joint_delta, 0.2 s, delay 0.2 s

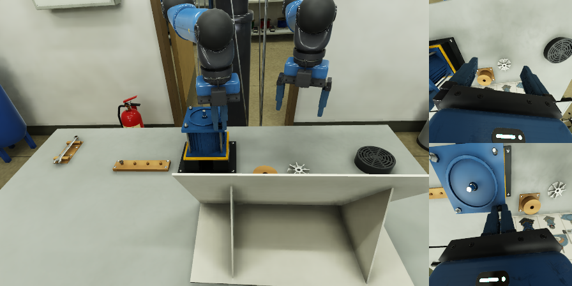R joints -22 19 79 0 -99 17, 520 -37 164, 0 0 -100, -9 100 0, 10. L joints -7 5 101 0 -105 -13, 459 171 169, 0 0 -100, 34 94 0, 94. Torso joints 840. Camera 1042 -4 525, -78 -7 -63, -5 100 -6

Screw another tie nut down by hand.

R503499500500499725499 L501500499500500499500
